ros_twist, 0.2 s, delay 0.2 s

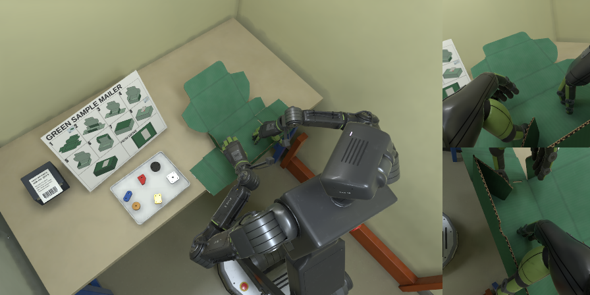R 387 -113 33, -16 -22 -96, 62 73 -27, 96, tips 16 -12 123, 21 106 124, 4 109 125, -13 107 121, -28 103 103. L 410 37 76, 40 -35 -85, -92 -11 -38, 59, tips 14 -10 124, 21 -84 125, 4 -84 125, -12 -85 122, -27 -87 109. Base. Camera -31 475 1280, 35 -28 -89, -48 -87 8

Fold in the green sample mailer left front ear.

right_twist: {linear: {x: 0.002, y: 0.000, z: 0.000}, angular: {x: 0.00, y: 0.00, z: 0.00}}
right_gripper: {position: 0.096}
right_thumb: {thumb_x: 0.001, thumb_y: 0.006, thumb_z: 0.000}
right_index: {index_x: 0.000, index_y: 0.000, index_z: 0.000}
right_middle: {middle_x: 0.000, middle_y: -0.009, middle_z: 0.004}
right_ring: {ring_x: 0.000, ring_y: 0.000, ring_z: 0.000}
right_little: {little_x: 0.000, little_y: 0.000, little_z: 0.000}
left_twist: {linear: {x: -0.037, y: -0.047, z: -0.015}, angular: {x: -0.13, y: 0.37, z: -0.03}}
left_gripper: {position: 0.060}
left_thumb: {thumb_x: 0.000, thumb_y: 0.000, thumb_z: 0.000}
left_index: {index_x: 0.000, index_y: 0.000, index_z: 0.000}
left_middle: {middle_x: 0.000, middle_y: 0.000, middle_z: 0.000}
left_ring: {ring_x: 0.000, ring_y: 0.000, ring_z: 0.000}
left_little: {little_x: 0.000, little_y: 0.000, little_z: 0.000}
cmd_vel: {linear: {x: 0.000, y: 0.000}, angular: {z: 0.00}}
